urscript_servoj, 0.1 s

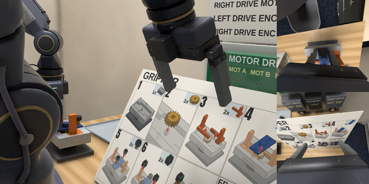R joints -4 -14 3 130 -30 44 22, 351 -240 272, 43 0 -91, -1 -100 0, 110. L joints 22 16 19 135 -46 36 -161, 302 242 101, 0 0 -100, 26 97 0, 39. Torso joints 532. Base. Camera -29 -571 379, 61 76 -22, 79 -62 1
servoj([-0.0740, -0.2504, 0.0595, 2.2677, -0.5241, 0.7761, 0.3765]) # right
rq_move(0) # right
servoj([0.3909, 0.2872, 0.3250, 2.3611, -0.7958, 0.6369, -2.8031]) # left
rq_move(166) # left
set_torso([0.532])
set_base([0.000, 0.000, 0.0000])

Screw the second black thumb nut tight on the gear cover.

servoj([0.3663, 0.2839, 0.3001, 2.3608, -0.7828, 0.6339, -2.6563]) # left
set_base([0.000, 0.000, -0.0002])
